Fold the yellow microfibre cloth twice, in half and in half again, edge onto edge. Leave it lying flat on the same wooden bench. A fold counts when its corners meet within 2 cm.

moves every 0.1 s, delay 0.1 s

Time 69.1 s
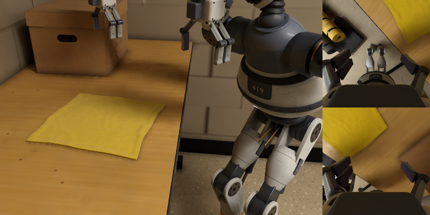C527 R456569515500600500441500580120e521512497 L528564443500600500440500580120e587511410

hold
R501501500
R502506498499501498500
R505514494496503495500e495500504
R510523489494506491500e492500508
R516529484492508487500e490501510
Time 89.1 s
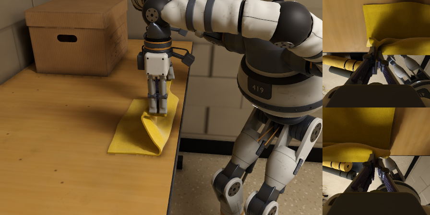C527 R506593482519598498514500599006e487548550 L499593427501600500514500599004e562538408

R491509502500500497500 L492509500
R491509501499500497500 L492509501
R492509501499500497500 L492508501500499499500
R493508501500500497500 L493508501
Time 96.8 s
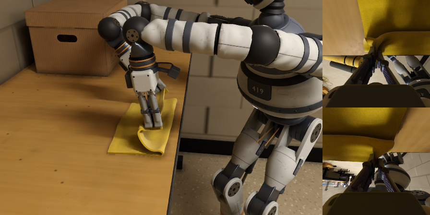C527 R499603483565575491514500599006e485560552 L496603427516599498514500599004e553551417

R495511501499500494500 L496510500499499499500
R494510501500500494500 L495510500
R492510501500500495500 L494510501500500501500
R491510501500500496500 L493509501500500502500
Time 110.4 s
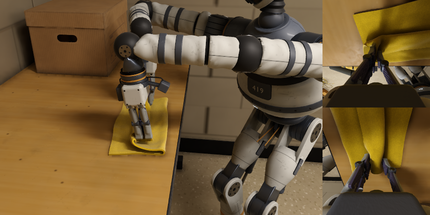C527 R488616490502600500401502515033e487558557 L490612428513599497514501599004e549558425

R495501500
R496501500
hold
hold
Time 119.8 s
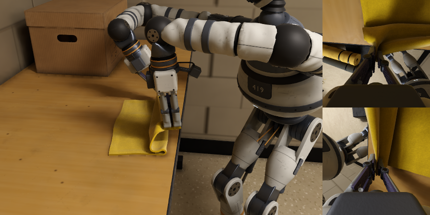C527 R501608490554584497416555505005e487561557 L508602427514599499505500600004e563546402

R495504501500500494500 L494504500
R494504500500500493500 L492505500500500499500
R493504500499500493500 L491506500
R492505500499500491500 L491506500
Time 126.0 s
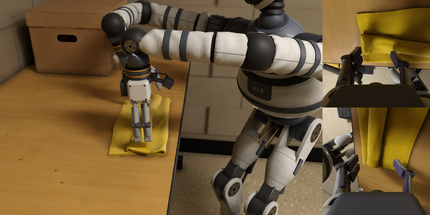C527 R489608486536593498407536505090e485558552 L491609430507600499505501600075e552554417

R499501495501500514500 L502498506501500502500
R500501496500500513500 L502499506501500502500
R500501496500500511500 L502499506500500502500
R500501497500500510500e499500497 L502499505500500502500
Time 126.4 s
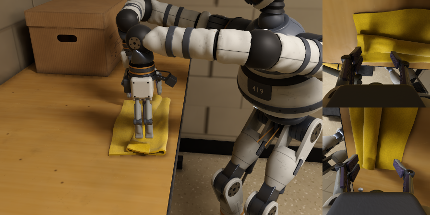C527 R488608484514599499401514506090e486554551 L492608433502600500505500600075e555551413

R499500497500500509500 L502499504e502500495
R499501497500500508500 L501500504501500501500
R500502498500500506500 L501501503500500501500
hold
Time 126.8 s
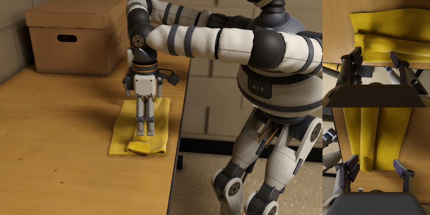C527 R488609483501600500400501506090e485554550 L492608435500600500505500600075e555551412

hold
hold
R503501500 L502502500
R505502501501500500500 L504504500
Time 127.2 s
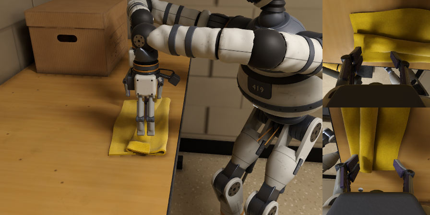C527 R488609483500600500400500506090e486554550 L493608435500600499505501600075e556551411

R507504501 L504506500
R508505501 L503507499
R507507502 L502508500
R506508502 L502509500
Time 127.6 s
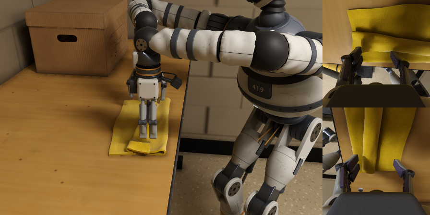C527 R491611483499600500400499506090e485554550 L494611435500600499505501600075e556551410

R504510501 L501509500
R502511501 L499509500
R499512500 L496509500
R495511500 L492508500
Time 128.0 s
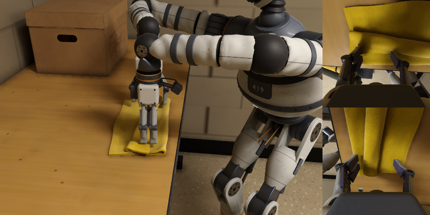C527 R492616484500600501400499506090e485556550 L493615435500600499505501600075e556553410

R490507501 L490504500500500502500
R487503501 L490501500500500503500
R486501501 L490500501500500503500
R486501501 L489500501500500502500
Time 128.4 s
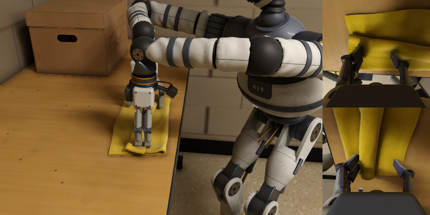C527 R487618484500600501400500506090e485557551 L489616435497600500505501600075e554555413

R486501501 L489500501500500502500
R486500500 L490500500500500503500
R488500500 L491500500500500503500
R489500500 L491500500500500503500
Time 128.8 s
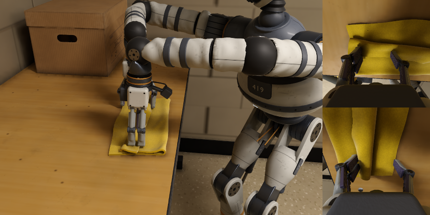C527 R482618484500600500400500506090e485557551 L486616435495600500505500600075e553556415

R490500500 L492500501
R491499501 L493500501500500502500
R493499501e499504501 L494500500
R495500500 L496500500
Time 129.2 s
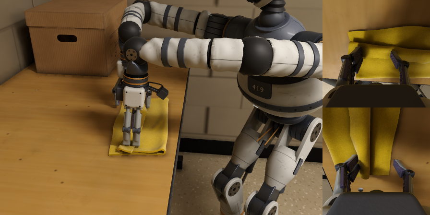C527 R478618485500600500400500506090e485558551 L482616435492600500505500600075e552557418

L497500500500500501500
R498500500 L499499500
hold
R500500500
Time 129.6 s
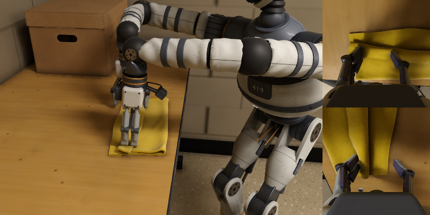C527 R477618485500600500400500506090e485558551 L482616435491600500505500600075e552557418

R500500500 L499500500
R498500500 L498500500500500501500
R495499500 L497500501500500502500
R492499500 L495500500500500503500
R490500500 L494500500500500504500
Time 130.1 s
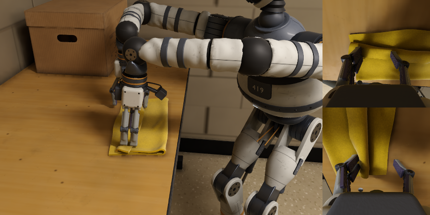C527 R476618485500600500400500506090e485558551 L481616435490599500505500600075e552557418

R489500501 L492499500500500504500
R488500501 L491499500501500505500
R486500501 L490499501501500506500
R484500500 L489500500500500506500
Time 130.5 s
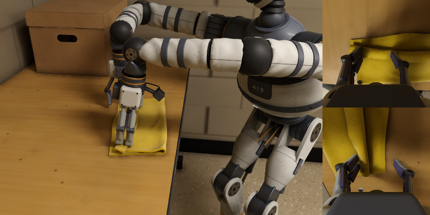C527 R472617485500600500400500506090e485558551 L478616435484599501505500600075e552557417

R483500500 L489499500500500506500
R482500501 L489499500500500507500
R482500501 L488498501500500507500
R482499500 L487498501500500507500
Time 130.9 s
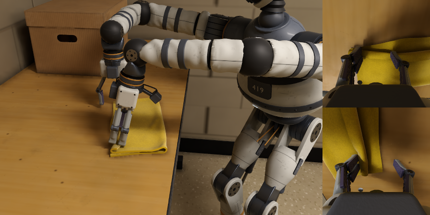C527 R463617485500600501400500506090e484558549 L472616436474596501505501600075e552557417

R482500500 L487499501501500507500e500505498
R482500500e499502496 L487499499501500507500
R484500500 L488498499500500506500
R486500501 L489499501500500506500
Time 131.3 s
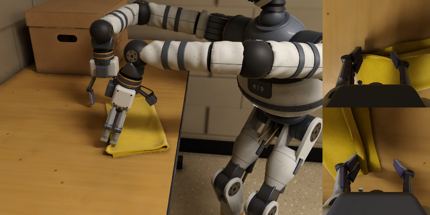C527 R456618486500600501400500506090e484559546 L467615436465594502505500600075e552559416

R487495500 L490494501500500507500
R489495500 L493496500500500506500
R490493500 L494494500500500505500
R492492501 L494494500501500504500
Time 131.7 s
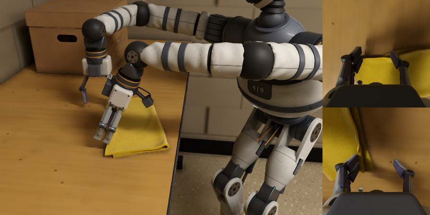C527 R451616486500600500400500506090e483558545 L464614436458591502505501600075e552558415

R494492500 L495495500500500503500
R496494500 L497496500500500503500
R497497500
hold
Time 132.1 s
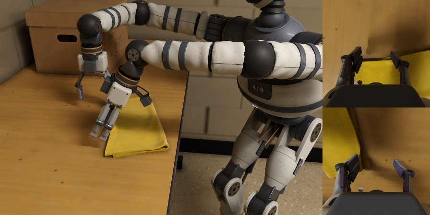C527 R449613486500600500400500506090e483557543 L462611436453588502505500600075e553557415

hold
hold
R499500500 L501493500500501499500
R497499499 L501485500500501498500
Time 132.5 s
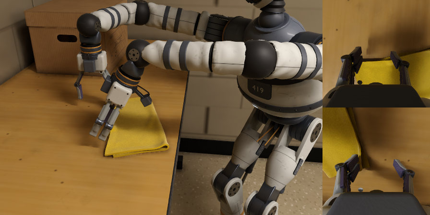C527 R448613486500600500400499506090e483557543 L462610436453588502505500600075e553557415

R495499499 L502479501500501498500
R494500499 L504478501500502498500
R494500499 L506478500500503497500
R493500498 L509478498500503496500
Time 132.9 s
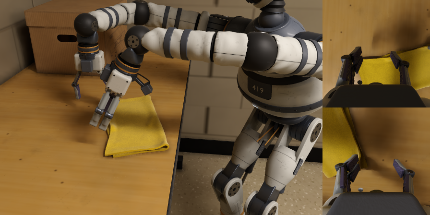C527 R446613486500600500400500506090e483557541 L463601436456590503508500600075e553552416

R492499498 L513480496500503496500
R491499498 L517482492499503497500
R490498498 L523484486499503497500
R490496498 L529485481500503496500e519489472
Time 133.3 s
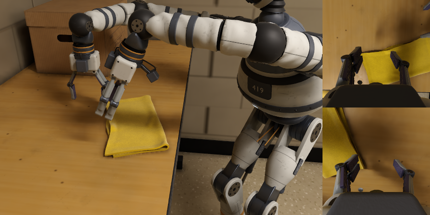C527 R442612485500600500400500506090e482556538 L470593433460592504513501599075e557546411

R492494498 L535485476500504496500
R493493498 L539486473500504496500
R495492499499499501500 L542486472500504496500
R497493500500498500500 L544488471500505495500e532494469
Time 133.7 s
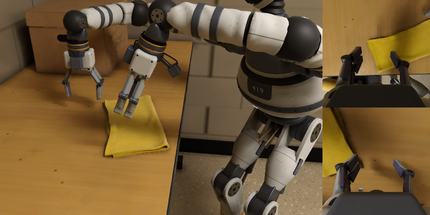C527 R439609484500600500400500505090e482556535 L486587422464593506518501598075e569541396

R498493502500497500500 L544489473499505495500
R499492501500497500500 L543490475499505495500
R500491501500497501500 L541490480500506496500e531498479
R500492501500497501500 L539491482500508496500
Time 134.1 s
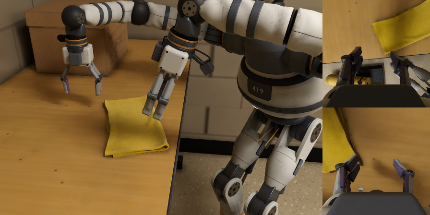C527 R438606485500600500400500501090e482554535 L504582412469595507526501597075e584539385

R500492502500497500500 L538492484500508497500
R500491502500497500500 L537492487500507497500
R501491502500497500500 L536494489499507497500
R502492502 L534496490499507498500e526504488
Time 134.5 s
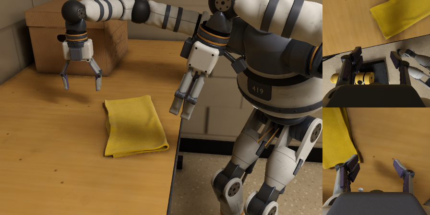C527 R439602485499600500400499496090e483553535 L519579406472596510536501593075e596539379

R502493502500498500500e500499502 L531496492500506498500
R502494502501498500500 L528497493500505498500
R502496503501498500500 L525499494500505497500
R502493502500498500500 L523497494500504498500
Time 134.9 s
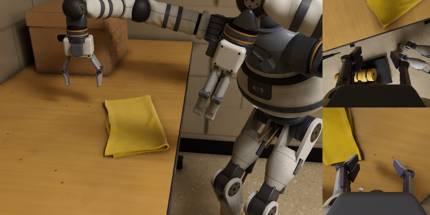C527 R439599486499600500400499494090e483552536 L531577402475596511543501590075e606541375

R502495502 L520498495500504498500
R502497501500499500500 L516499496
R501498501 L509500498500502499500
R500499500
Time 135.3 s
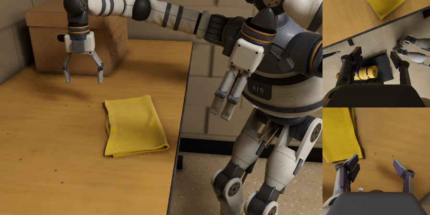C527 R440598487499600500400499492090e483551537 L538576401476596512547501588075e612542374

hold
hold
R503500495500500499483
R506500489500499499500
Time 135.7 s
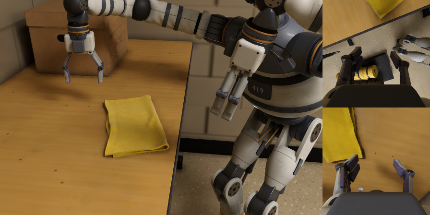C527 R441598486500600500400500492090e483551536 L538576401477597512547500588075e611542374

R509500483
R510501480500498499500
R512501477499498499500
R513503474499498498500
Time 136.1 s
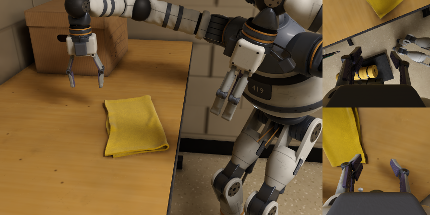C527 R445598478501600500401501489073e483551531 L538577401477597512547500588075e611542374

R514504470499498498500
R515505467499498498500e500504476
R517505465499497498500
R518506464499497498500
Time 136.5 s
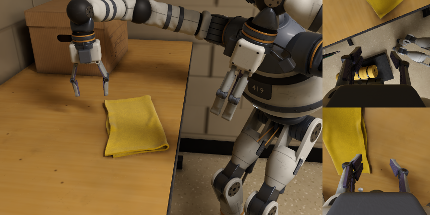C527 R451600464504600499401504486073e483551521 L538576401477597512547500588075e611541374

R519507463499497498500
R518507463499498498500
R518508464499498499500
R518510465499498499500e508507472
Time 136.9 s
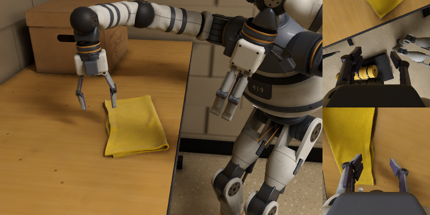C527 R458603449507600499402507483073e486552508 L538577401477597512547500588075e611541374

R518511465
R517512466
R515511467
R513513470
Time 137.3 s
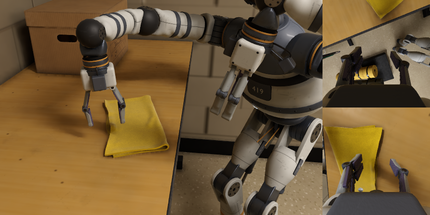C527 R465608434508600499402508482073e491555495 L538576401477597512547500588075e611542374

R511512473
R509511477
R508509481
R506508485
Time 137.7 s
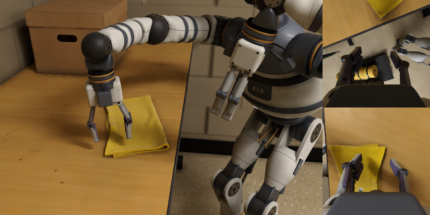C527 R469612425508600499402508482073e496558486 L538576401477597512547500588075e611542374

R503505491
hold
hold
hold
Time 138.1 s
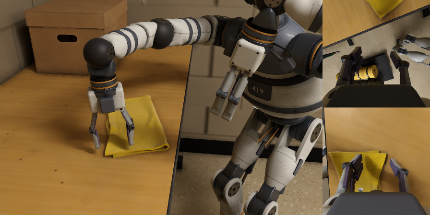C527 R470614422508600498402507482073e500560481 L538576401477597512547500588075e611542374

R500501500
R500503500
R500505500
R500506500
R499507500
